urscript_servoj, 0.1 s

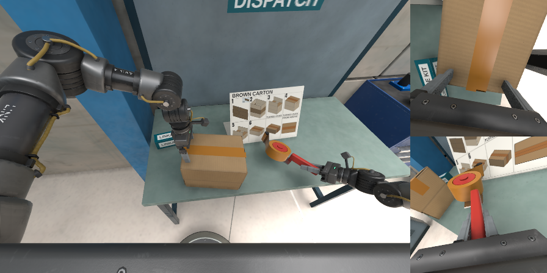R joints 48 74 -108 80 21 36 -96, 461 -473 941, 56 68 -47, 61 -72 -31, 22. L joints 99 12 -114 102 -60 5 -94, 487 67 1056, -1 -12 -99, -100 6 0, 110. Torso joints 898. Base. Head 0 52. Camera 125 -1 1588, 62 0 -78, 0 -100 0
servoj([0.8434, 1.2890, -1.8846, 1.4013, 0.3710, 0.6254, -1.6668]) # right
rq_move(204) # right
servoj([1.7297, 0.2142, -1.9948, 1.7887, -1.0393, 0.0794, -1.6399]) # left
rq_move(0) # left
set_torso([0.898])
set_base([0.000, 0.000, 0.0000])
set_head([-0.0004, 0.8990])

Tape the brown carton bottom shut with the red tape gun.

servoj([0.6767, 1.2899, -1.8369, 1.3164, 0.5936, 0.5533, -1.6620]) # right
rq_move(255) # right
servoj([1.7190, 0.2156, -1.9985, 1.7853, -1.0316, 0.0694, -1.6408]) # left
set_base([0.000, 0.000, -0.0001])
